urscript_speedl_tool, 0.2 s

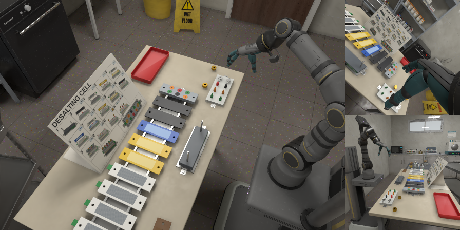R 260 707 750, 0 100 0, -92 0 39, 81, tips 13 -10 103, 18 89 104, 3 90 105. Base. Camera 1033, 0 80 60, 100 0 0

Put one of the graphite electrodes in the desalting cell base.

speedl(in_tool([0.003, 0.003, 0.001, 0.00, 0.00, 0.00]), a=5)
rq_move(0)
set_thumb([0.000, 0.000, 0.000])
set_index([0.000, 0.000, 0.000])
set_middle([0.000, 0.000, 0.000])
set_base([0.069, 0.143, -0.01])
